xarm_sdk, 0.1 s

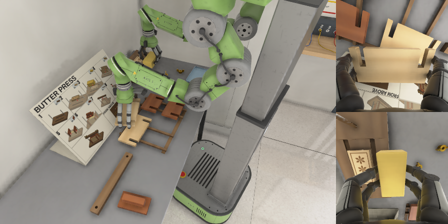R 533 -58 88, -1 -2 -100, -96 -28 1, 49, tips 18 -32 146, 18 33 146, -18 34 146, -18 -32 146. L 350 307 80, 0 1 -100, -55 84 0, 126, tips 18 87 138, 18 -88 138, -18 -88 138, -18 87 137. Base. Camera -200 742 819, 41 -54 -74, -79 -61 0
right.set_servo_cartesian([532.7, -58.0, 87.9, 179.5, -0.8, -73.8])
right.set_gripper_position(332)
right.move_thumb(18.4, -32.0, 146.5)
right.move_index(18.4, 33.2, 146.4)
right.move_middle(-18.4, 33.7, 146.4)
right.move_ring(-18.4, -31.7, 146.2)
left.set_servo_cartesian([350.0, 306.7, 80.2, 179.7, 0.1, -146.7])
left.set_gripper_position(850)
left.move_thumb(18.4, 86.6, 138.3)
left.move_index(18.4, -87.7, 137.6)
left.move_middle(-18.4, -87.7, 137.6)
left.move_ring(-18.4, 87.3, 137.4)
base.move(0.0, 0.0, 0.0)

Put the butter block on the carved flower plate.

right.set_servo_cartesian([562.7, -47.5, 88.5, 180.0, -0.8, -73.8])
right.set_gripper_position(231)
right.move_thumb(18.4, -24.2, 144.7)
right.move_index(18.4, 17.8, 143.5)
right.move_middle(-18.4, 21.8, 144.3)
right.move_ring(-18.4, -18.5, 143.5)
left.set_servo_cartesian([349.9, 306.7, 80.5, 179.7, 0.1, -146.7])
left.move_thumb(18.4, 67.8, 146.2)
left.move_index(18.4, -61.4, 147.5)
left.move_middle(-18.4, -61.9, 147.5)
left.move_ring(-18.4, 66.2, 145.7)
